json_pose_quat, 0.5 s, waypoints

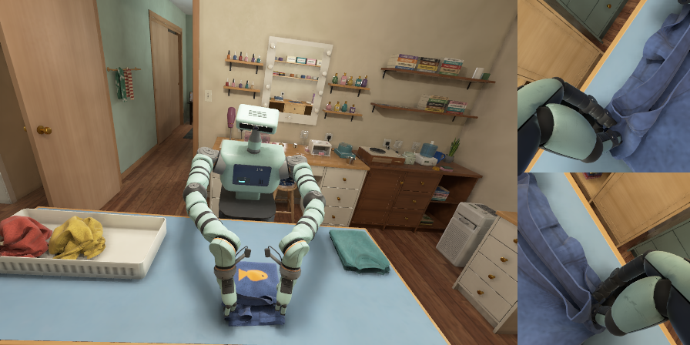R 711 -80 839, -26 -6 -96, 94 20 -26, 0, tips 14 35 103, 18 49 105, 3 48 105. L 709 83 841, -26 5 -96, -95 19 26, 0, tips 15 -36 103, 18 -50 106, 3 -46 104. Base. Camera 1201 -94 1514, -91 11 -41, 7 99 11
{"right": {"position": [0.711, -0.080, 0.839], "rotation": [0.083, -0.624, -0.770, 0.104], "gripper": 0.000, "thumb": [0.014, 0.035, 0.103], "index": [0.018, 0.049, 0.105], "middle": [0.003, 0.048, 0.105]}, "left": {"position": [0.709, 0.083, 0.841], "rotation": [0.084, 0.627, -0.767, -0.104], "gripper": 0.000, "thumb": [0.015, -0.036, 0.103], "index": [0.018, -0.050, 0.106], "middle": [0.003, -0.046, 0.104]}, "base": [0.000, 0.000, 0.000]}

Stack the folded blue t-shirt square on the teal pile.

{"right": {"gripper": 0.017, "thumb": [0.013, 0.024, 0.105], "index": [0.018, 0.055, 0.105], "middle": [0.004, 0.055, 0.105]}, "left": {"position": [0.709, 0.084, 0.841], "gripper": 0.017, "thumb": [0.013, -0.024, 0.105], "index": [0.018, -0.054, 0.105], "middle": [0.003, -0.054, 0.105]}}
